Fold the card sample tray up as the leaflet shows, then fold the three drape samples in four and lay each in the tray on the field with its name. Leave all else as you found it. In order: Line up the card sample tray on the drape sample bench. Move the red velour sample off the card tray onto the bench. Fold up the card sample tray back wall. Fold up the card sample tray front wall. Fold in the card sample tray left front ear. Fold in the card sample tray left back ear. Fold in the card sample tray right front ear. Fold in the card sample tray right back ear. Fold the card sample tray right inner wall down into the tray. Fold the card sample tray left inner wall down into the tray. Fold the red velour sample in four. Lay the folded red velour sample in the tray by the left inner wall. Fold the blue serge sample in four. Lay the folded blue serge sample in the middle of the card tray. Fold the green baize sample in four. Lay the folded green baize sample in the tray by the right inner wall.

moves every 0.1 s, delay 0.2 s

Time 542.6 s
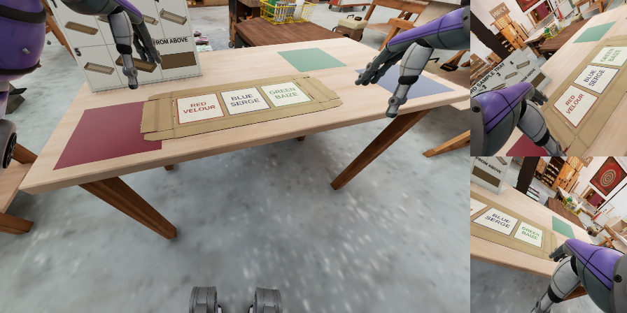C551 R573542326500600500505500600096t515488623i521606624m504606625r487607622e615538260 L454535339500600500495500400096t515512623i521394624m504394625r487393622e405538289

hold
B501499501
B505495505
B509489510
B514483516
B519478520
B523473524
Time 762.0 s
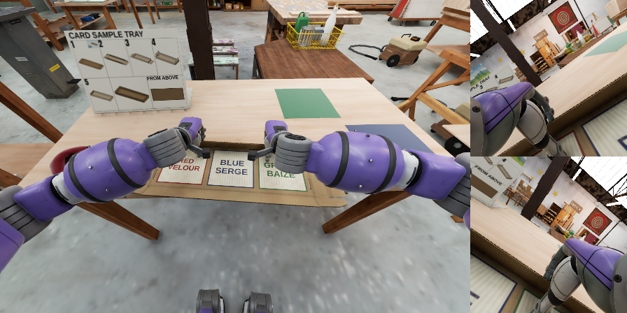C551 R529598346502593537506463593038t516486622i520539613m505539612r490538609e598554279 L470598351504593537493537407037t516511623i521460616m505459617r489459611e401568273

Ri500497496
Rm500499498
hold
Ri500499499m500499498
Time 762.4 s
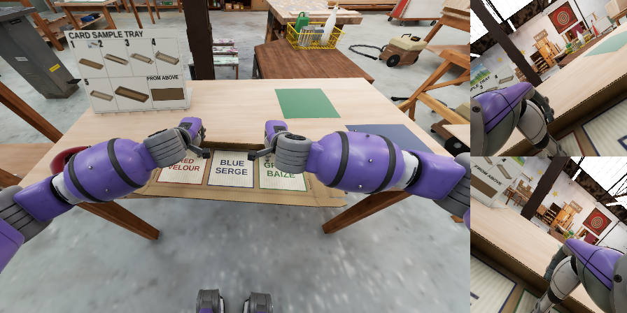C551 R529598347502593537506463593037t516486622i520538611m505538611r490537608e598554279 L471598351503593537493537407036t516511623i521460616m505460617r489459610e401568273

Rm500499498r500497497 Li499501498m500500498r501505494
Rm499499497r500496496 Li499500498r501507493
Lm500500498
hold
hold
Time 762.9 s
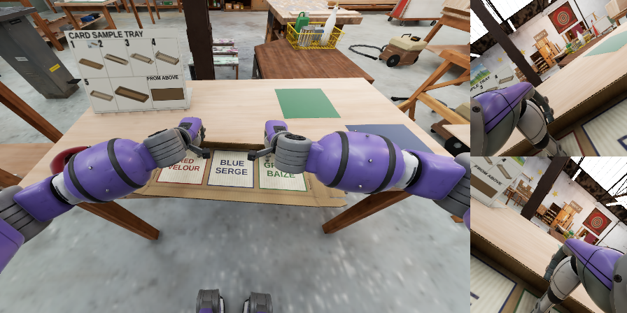C551 R529598347502593537506463593037t516486622i520538611m505538609r490537608e598554279 L471598350503593537493537407037t516511623i520460615m505459616r490460609e401568273

Li500501499m500500499
Li500501498m500500498
hold
hold
hold
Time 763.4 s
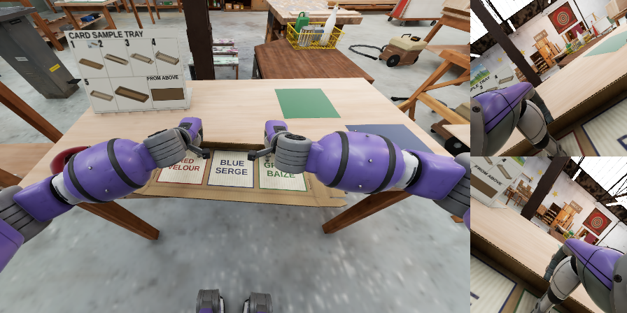C551 R529598347502593537506463593037t516486622i520538610m504538608r490537607e598554279 L471598350504593537493537407037t516511623i520459614m505458614r490460609e401568273

R501509499501501499500r500497498 L499510499501499501500t501498500r501505496
R501509499500501499500t501500500i500499500m500500499r500499499 L499510500500499501500t500499500r500502499
R501509500499501499500t499500500i500501500m500501500r500501500 L499510500499499501500t500501500i500499500m500499500r500499500
R501509500499500500500t500499500r500502500 L499510500499500501500t501502500i500498501
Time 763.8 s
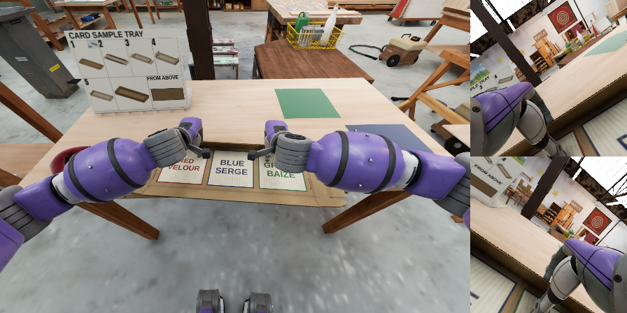C551 R529598347502593536506464593037t516486622i520538610m504538608r490536608e597554279 L470598350503593536493536407037t516511623i520459613m505458614r490460609e401568273

R501508500499500500500i500502501m500502501r500502500 L499509500499500500500t500503500i500498501m500498501r500498500
R501508499498500499500i500503501m500502501r500502501 L500509500498500500500t500504499i500498501m500498501r500498500
R501508499498500499500t499501500i500516508m502514508r499513506 L500509500498500500500t499505498i498484506m500491503r499488505
R500507499498500500500i500538512m502530512r499529511 L500508500498500501500t498504498i497465510m500469508r498471509
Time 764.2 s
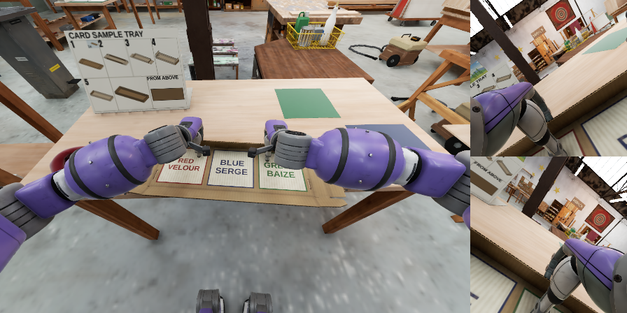C551 R530599347502595532506468594040t516486622i520540612m504541609r490540608e597553279 L470599351503595532493532406040t517511624i520456614m505456615r490456610e401567274

R500507499t498502501i500558511m498556512r500550510 Li499448509m499456508r497451509
Ri500549505m499544506r500556502 Lt500504499i500457504m499455505r497444501
Ri500522500m499529502r500532501 Li501477500m500478502r500470501
Ri501505499m499510501r499511500 Lt501505499i503494500m500486501r501491500
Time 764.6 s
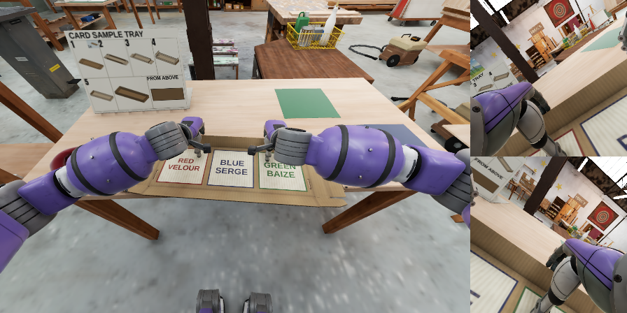C551 R529599347502596529506470595093t516488623i520598626m505593624r489592621e597553280 L471599351502595530493530405088t516511623i518405626m504411625r487406621e402567275

Rt499501500i501500500r499500502 Lt498505498i503498500r501502502
R501505501r499500501 L500507500r500501501
R502502504498501499500i500501500 L500504504498500500500
R503499509496502499500 L500500509495501501500
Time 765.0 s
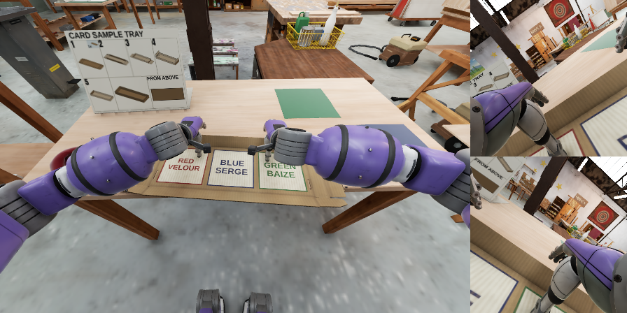C551 R529599347502596529506471595096t516487623i521603625m504603625r488604622e597553280 L471599351502595530493530405096t516511623i521398625m504398626r487396621e402567275

R503498518497502500500t498502500e495492508 L501498517496502501500t498505499i500499500
R502498524t500500501 L503498523t499501500
R501500524499500500500 L503500524500500500500t500498501
R500500521t501499500 L502500521t501497501
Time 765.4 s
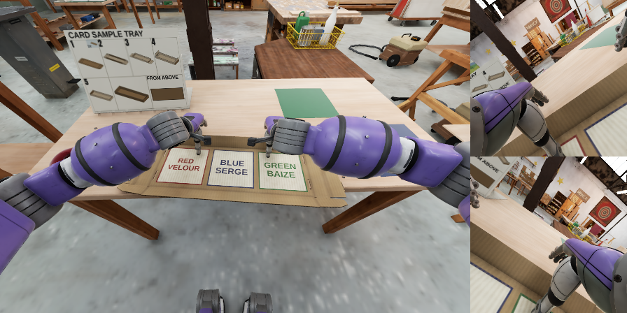C551 R531599353503597524509475597096t514489623i521603625m504603625r488604622e595550282 L471599357502597524491524403096t514515622i521397625m504397626r487396621e405566279

R500500518500499500500 L499500518500499500500
R499500516 L499500516
R500500515 L499500515500499500500e506495507
R500500516500499500500 L499500515
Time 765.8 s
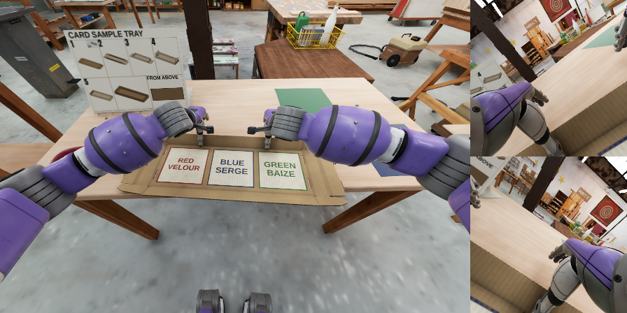C551 R531599361502597524508476597096t515487623i521603625m504603625r488604622e592550285 L471599365502597524492524403096t515513622i521397625m504397626r487396621e409566283

R500500516 L499500515
R500501515 L500501515500499500500
R500500516501499500500 L500500516
R500500514 L500500514
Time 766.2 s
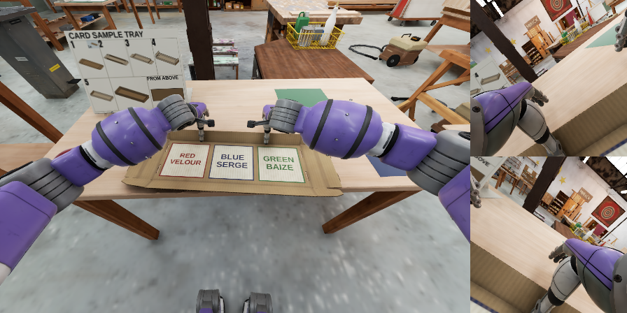C551 R531599367502597523507477597096t515488623i521603625m504603625r488604622e589550287 L471599371501597524493524403096t515513623i521397625m504397626r487396621e412564286

R500500503 L499500501501499500500
R500500490501500500500 L499499486
R499499479502500500500e511500494 L499499476502500500500
R498498474e512499492 L499498474502500499500
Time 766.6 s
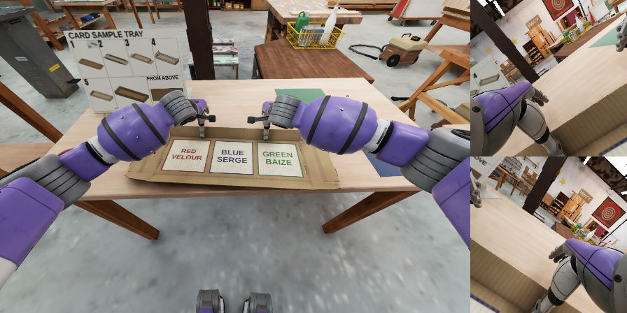C551 R531599369502597524506476597096t515488623i521603625m504603625r488604622e589550287 L471599372501597524494524403096t515513623i521397625m504397626r487396621e413565286

R498498472502500500500e512501491 L499500473502500500500
R498498473 L498498476
R499501482 L499501484500500500500
L500500494
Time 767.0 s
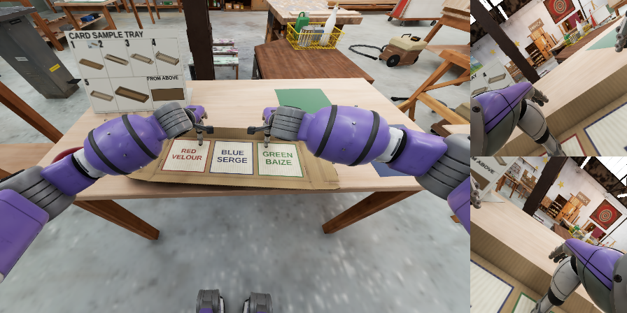C551 R530598358502596527506473596096t515488623i521603625m504603625r488604622e593550284 L470598361501596528494528404096t515513623i521397625m504397626r487396621e407566280

R500500500
Lt500498501
R500500500 Lt500497501
R500503499t500501500 L500502499
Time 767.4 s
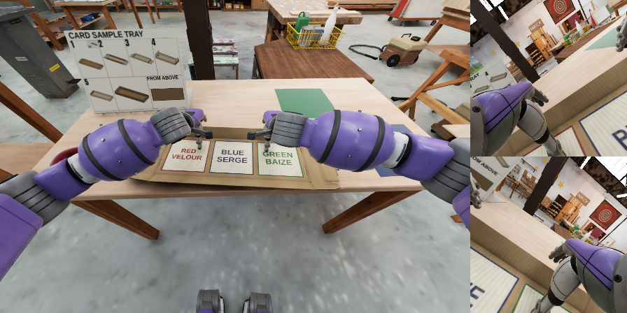C551 R530598356502596527506473596096t515488623i521603625m504603625r488604622e594551283 L470598360502596527494527404096t515512623i521397625m504397626r487396621e406566279

R500506498499500500500t500502501 L500505498499500500500
R500507497t500502501 L501507498498501500500
R500507497498501500500 L501507499
R501507497498501500500 L501507498498501500500
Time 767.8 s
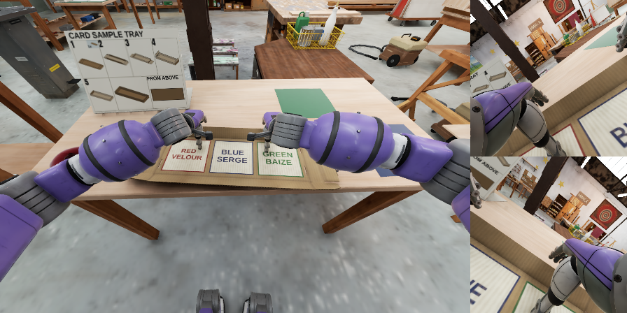C551 R530600355502596526506474596096t515489623i521603625m504603625r488604622e594551283 L471600359502597526494526404096t515510624i521397625m504397626r487396621e406567279

R501508497 L500509498
R501509498499500500500 L500509499
L500509499
R500508499
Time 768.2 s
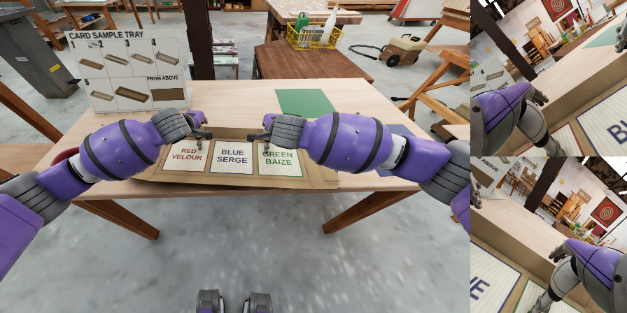C551 R530600355502597524507475597096t515492624i521603625m504603625r488604622e594552283 L471600359502597524493524403096t514508624i521397625m504397626r487396621e406567280

Lt502503499
Rt500497499i500498500m500493500r500494500
Ri500491502m500486501r499486502 Lt502504499
Ri501486503m499487501r498486502 Lt502504499
Ri501486502m499489500r499486501
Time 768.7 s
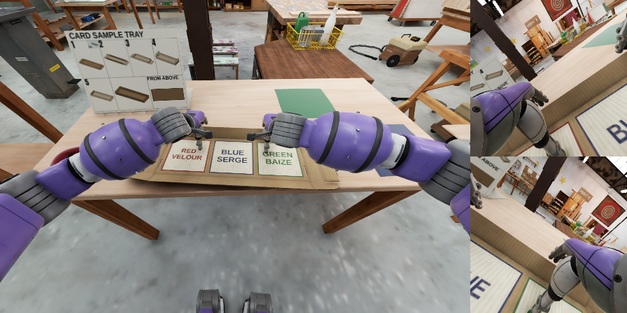C551 R530600355501597523507477597092t515493625i521601625m504599625r488600622e594552283 L471600359502597523493523403096t514508624i521397625m504397626r487396621e406567280

Ri500486501m500489500r500486500 Lt502505498
Ri500486500m500490500r501486499
Ri500486499m500491500r501487499 Lt503503499
Ri500486499m500490500r501487498 Lt505501500
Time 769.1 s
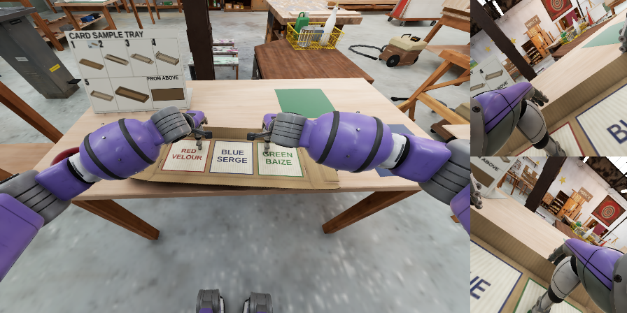C551 R530600355501597523507477597077t515492624i522585628m504583626r486584623e594551283 L471600359502597523493523403096t514508623i521397625m504397626r487396621e406567280

Ri499486498m500491499r501487497 Lt505499501
Ri499486498m501492500r500487497 Lt504497501
Rt500499500i499487497m501494499r500487497
Ri499487497r501489497
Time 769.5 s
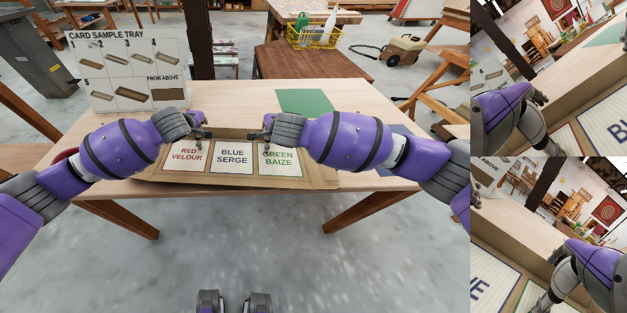C551 R530600355502597523507476597066t515490624i521571627m504571626r487572622e594552283 L471600359502597523493523403096t515508623i521397625m504397626r487396621e406566280

hold
Li500498499m500507500r500506500
Li501505502m500514501r500514502
Li501514503m499514500r498514502
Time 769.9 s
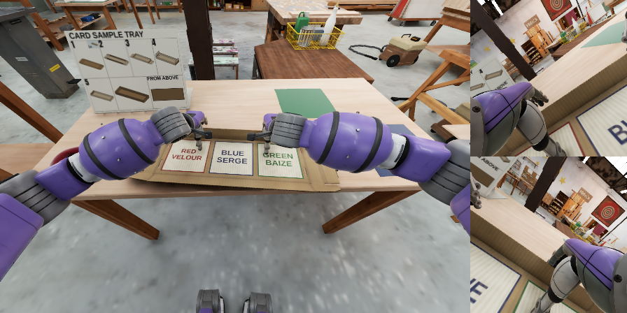C551 R530600355502597523507477597062t515487623i521563625m504567625r487565620e594552283 L471600359502597523493523403096t515508623i521397625m504397626r487396621e406566280

Li501514503m499512500r499514501
Li500514502m500511500r500514500
Li500514501m500510500r501513499
Li499512500m500510500r501513499
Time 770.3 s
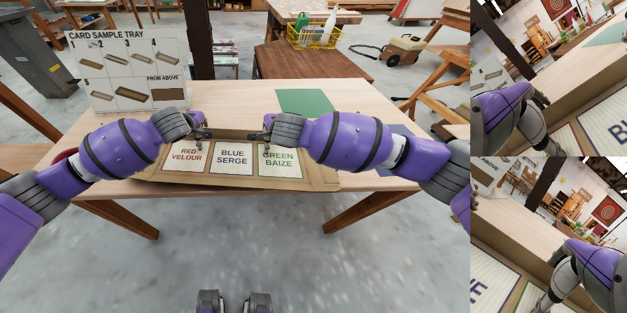C551 R530600355502597523507477597062t515487623i521563625m504566625r487565620e594552283 L471600359502597523493523403081t515509623i522410628m503414626r486414623e406566280

Lm500510500r501511499
Li500505499m500510499
Li500505499
Li500505499r500502499
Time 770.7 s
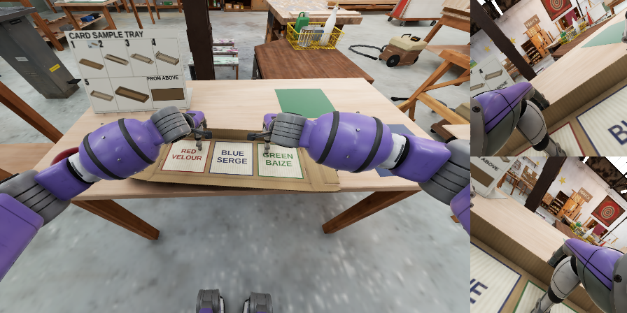C551 R530600355502597523507477597062t515487623i521563625m504566625r487565620e594552283 L471600359502597523493523403069t515509623i521423628m504426626r487429622e406566280

Li500504499r500503499
Li500504499r500504499
Li500503499r500504499
R500506497502500499500 L500507499503499500500
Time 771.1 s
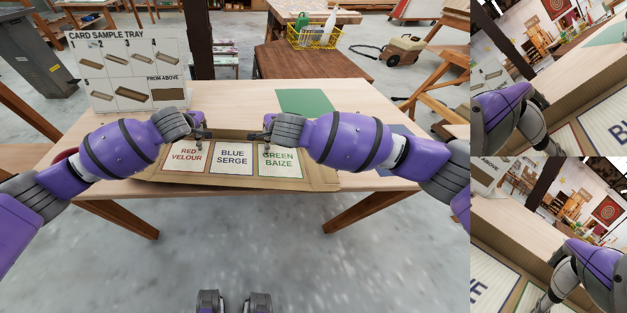C551 R530600355502597523507477597062t515487623i520562625m504566625r488564620e594552283 L471600359502597523493523403063t515509623i521430627m504432625r487432622e406566280

R500505496505500499500 L500506498506499500500i500501499e496504494
R500504495508500499500 L500505497509500500500
R500503495510500499500i501508501m500501501r500506502 L500504496510500500500
R500503496510500499500r500509503 L501504496511499500500
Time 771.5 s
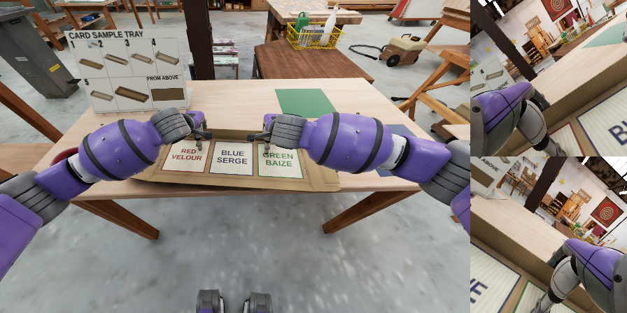C551 R530600355502597525507474596062t515487623i520562625m504566625r488564620e594552283 L471600359502597525493525403062t515509623i521432626m504432625r487433621e406566279

R500504496510500499500i501507500r500510503e502506495 L500505496511499500500
R500505497508500499500r500503501 L500506497509500500500i500501500m501501500r501501499
R500506499505500499500i500499500r500497499 Li499503500m501503500r501503499
Rr500495499 Li499504500m501504499r501504498
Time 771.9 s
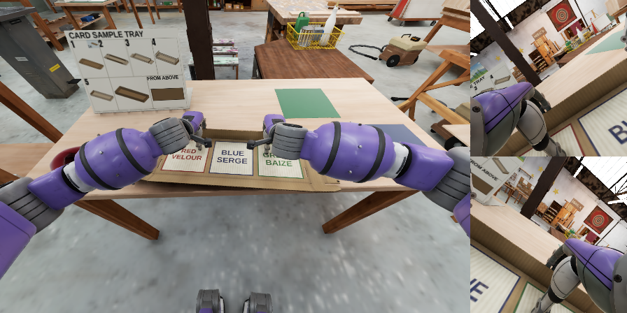C551 R530598354502593537506463592065t514489623i521570625m504568626r488573623e595553281 L470598358503593537493537407062t515508623i521431625m504431626r487431622e403568276

R501508501i499498500m499499499r500496499 Li499506499m501505498r501507498
Li500507498m500506497r500509497
Ri500499500 Lm499506497r500509497
Rm500501500
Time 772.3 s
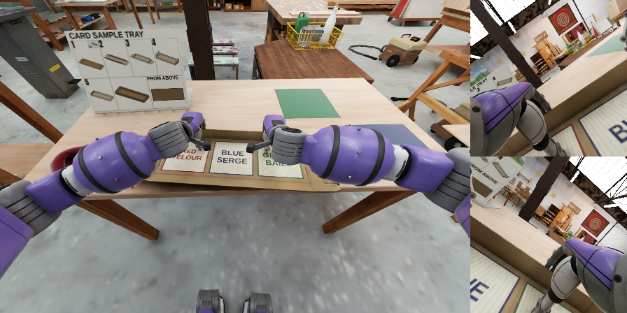C551 R529598354503592539506461592064t514489623i521568625m504567625r488568622e595554281 L470598358503592538493538408061t516509623i521433626m505432626r488431622e403568276

hold
hold
Rm500499500r500499500
Ri501494500m500490498r499490498
Ri500487496m501488495r500488496
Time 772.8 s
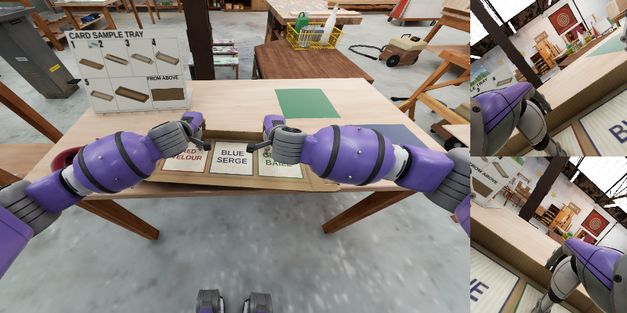C551 R529598354503592539506461592064t514489623i521567625m504568625r488568622e595554281 L470598358503592538493538408059t516509623i521435625m504435624r488434621e403568276

Ri500487496m501488494r501488495
Ri499487495m501488494r501488495 Li500495501m501496502r500496502
Ri499488495m500489494r501488494 Li501491502m501492504r500492503
Ri499488494m500489493r501489494 Li500494502m501494503r499490503
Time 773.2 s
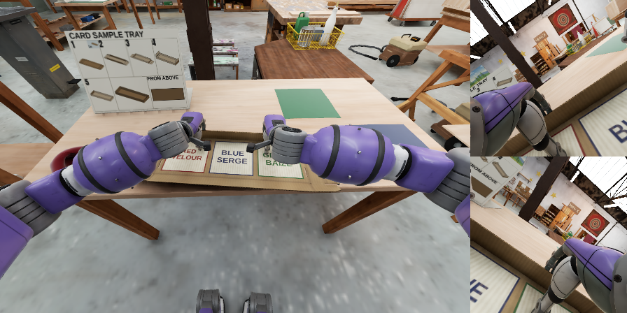C551 R530598354503592539506461592056t514487623i522558623m504559622r487559619e595554281 L470598358503592538493539408057t516508623i521437624m504437623r488437620e403568275

Ri499488494m501489493r502489494 Li500499500m500499500r500498500
Ri499488494m501490493r502489493 Li500503499m499502498r500502499
Ri499489494m500492495r502490493 Lr500504499
hold
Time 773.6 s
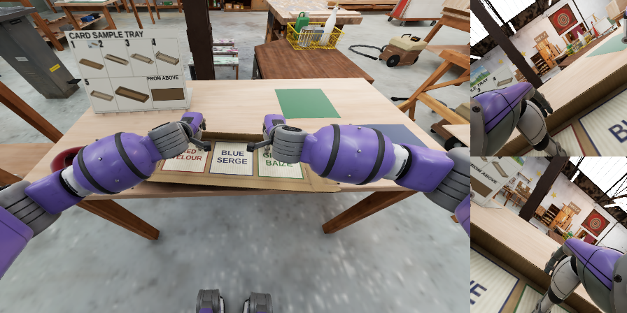C551 R530598354502592539506461592051t515485622i521551620m505551618r488551616e595553281 L470598357503592539493539408063t516508623i521430626m505430627r487428623e403568275

hold
hold
Li500506500m500507501r500507501
Li500513496m501512495r500513496
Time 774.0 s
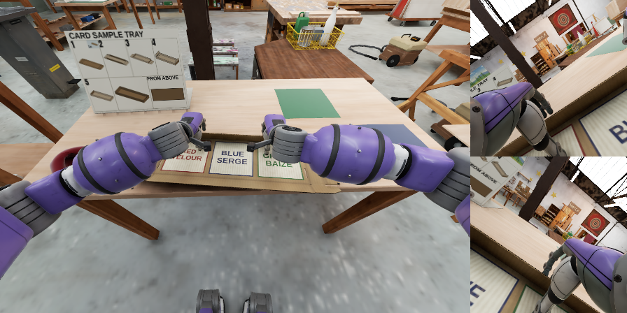C551 R530598354503592539506461592048t515483621i523546618m504546616r489546612e595553281 L470598357503592539493539408061t516509623i521432625m504432625r487432622e403568275

Li500513496m501512495r500513496
Li500513495m501512494r501512495
Li499512494m500511493r502511494
Rm501497497 Li499512494m500511493r502511494
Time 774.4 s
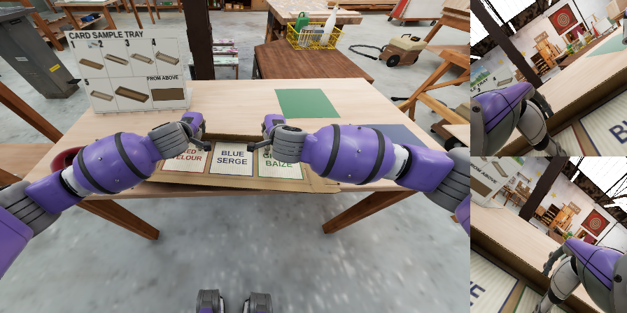C551 R530598354503592539506461592047t515483621i523546618m504546616r489546612e595553281 L470598357503592539493539408049t516509623i521445622m505444621r487445619e403568275

Rm501496497r500496497 L501509500i499511494m501511493r502511493
Rt501503501i498495497m501496497r500496497 Li499511493m501509493r501510493
Rt501501501i498495497 Li498510493r501510492
Rt501500500i498496497m501495495r500496496 Li499507495m501505495r500507495
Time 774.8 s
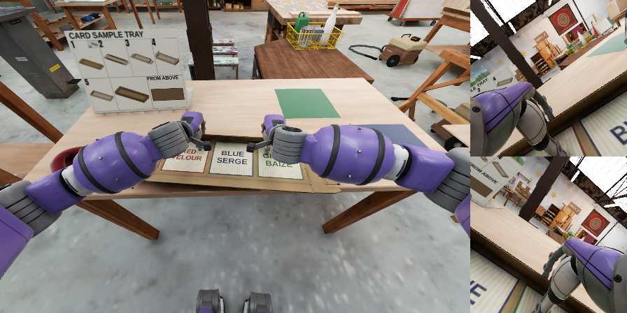C551 R530598354503592539506461592042t514485622i522542616m505543613r490541609e595554281 L470598358503592539493539408041t516510623i521454618m504454616r490455614e403568275

Rt501499500m501495495 Lt502496501i500505497m500502498
hold
hold
R501509499499500500500i499497498m501496496 L501509499500499500500m500503498
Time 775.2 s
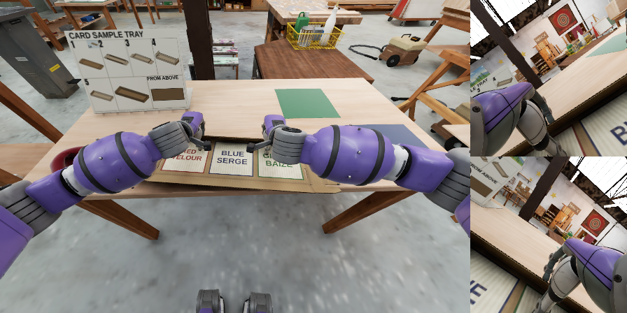C551 R530598354503592539506461592039t514485622i520539614m506539610r490537605e595554281 L471598358503592539493539408038t516510623i519458615m505457612r489458611e403568275

R501509498496500500500i498495496m501495494 L500510499497499500500m500505496
R501510498495500500500i498495496m501494494 L500510499495499500500m500505495
R500509498495501500500t500498499i498495495 L500510499494500501500m499505495r500503498
R500509498494501500500i498495496 L500510499494500501500t502498501i501503498
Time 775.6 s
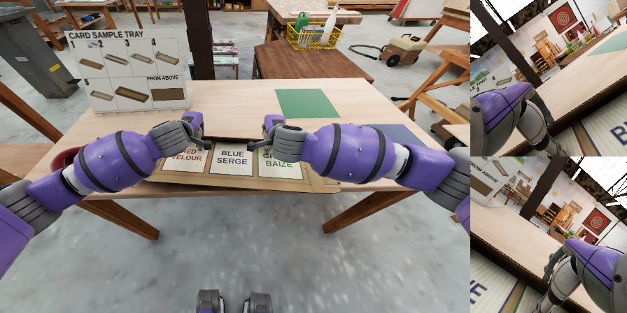C551 R530599353502594535506465593036t515486622i519537612m506537607r490537604e595553281 L470598358503593535493536407035t516509623i520460614m505459611r490459610e404568276

R500508498494500500500t500497499m500499499 L500509498494499500500t502499500i501503498m500504496
R500507498494500500500 L500509497493499500500m500504496
R500507497493500500500 L500508497493500501500i500501500
R500506497493500500500t500503501 L500508497493500501500
